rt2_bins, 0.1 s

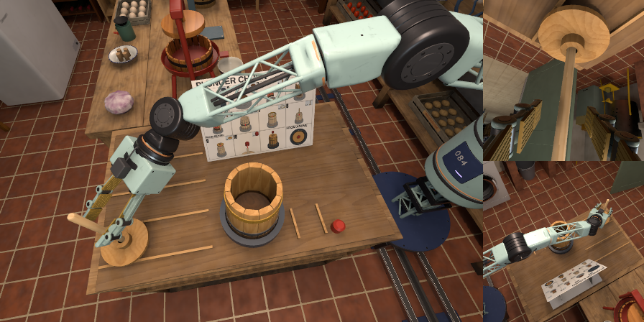R 1351 84 1020, 72 45 -53, -53 85 0, 72. Camera 1009 291 1593, -6 -50 -86, -99 16 -2

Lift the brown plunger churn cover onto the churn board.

0 129 128 124 128 128 128 150
